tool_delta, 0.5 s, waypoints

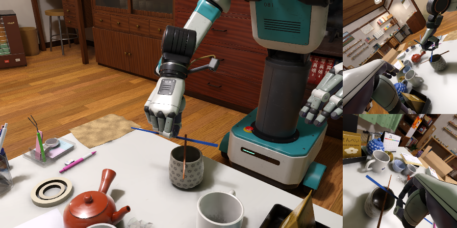R 8 340 552, 7 100 -2, -36 1 -93, 0, tips 18 40 104, 20 53 102, 7 33 73, -8 29 66, -17 31 58. L 276 225 437, -28 96 -10, 90 29 32, 93, tips 15 10 122, 21 -103 119, 4 -105 123, -13 -106 119, -28 -102 98. Camera 817, 0 45 89, 100 -1 0

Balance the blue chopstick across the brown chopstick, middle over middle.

R522503512501500481501t501505497i501497498m500500500r500499499l501500501 L500500500
